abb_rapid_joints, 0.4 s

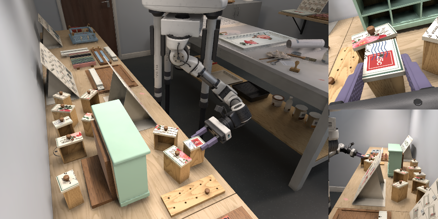R joints -99 52 78 107 70 64 55, 710 178 110, 62 -71 -33, -75 -66 0, 56. Torso joints 667. Base. Camera 1406 208 718, -81 -20 -55, -24 97 0
MoveAbsJ [-99.2,51.6,77.5,106.8,70.0,64.2,55.3], vmax, fine, tool0;
g_MoveTo 56.4;
Set_torso [667.4];
Set_base [0.0,0.0,0.0];

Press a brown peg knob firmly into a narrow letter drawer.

MoveAbsJ [-99.7,50.7,78.4,106.4,70.4,64.3,56.4], vmax, fine, tool0;
g_MoveTo 46.5;
